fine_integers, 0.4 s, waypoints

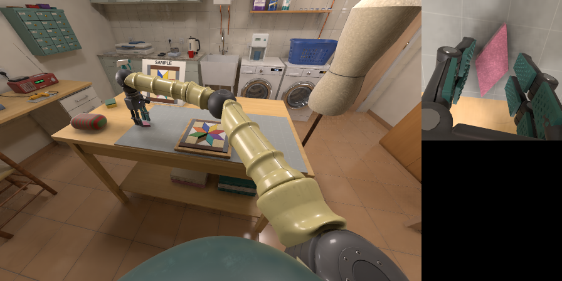R 921 75 905, 0 0 -100, -74 68 0, 48. Base. Head -22 41. Camera 129 -33 1357, 70 -28 -66, -38 -93 0
92080,7497,90504,12641,-28727,16,4754,0,0,0,-3875,7204

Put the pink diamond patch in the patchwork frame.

92065,7492,89992,12642,-28731,29,4756,-11,-4,-1,-3867,7203
